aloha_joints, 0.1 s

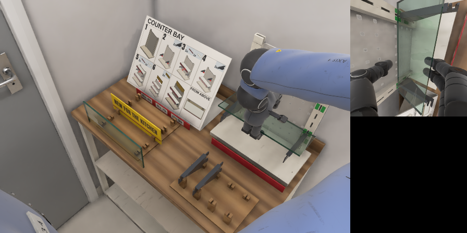R joints 107 27 -124 111 -56 -30 -7, 850 -106 175, 57 -2 -82, -82 4 -57, 78, tips 0 -52 177, 15 48 178, -15 49 178. Torso joints 681. Camera 152 -312 934, 50 43 -75, 65 -76 0
[1.862, 0.468, -2.165, 1.934, -0.974, -0.525, -0.128, 0.51, 0.000, -0.052, 0.177, 0.015, 0.048, 0.178, -0.015, 0.049, 0.178, 0.681]

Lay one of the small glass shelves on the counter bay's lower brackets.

[1.852, 0.461, -2.167, 1.891, -0.965, -0.441, -0.157, 0.51, 0.000, -0.052, 0.177, 0.015, 0.047, 0.177, -0.015, 0.049, 0.177, 0.681]
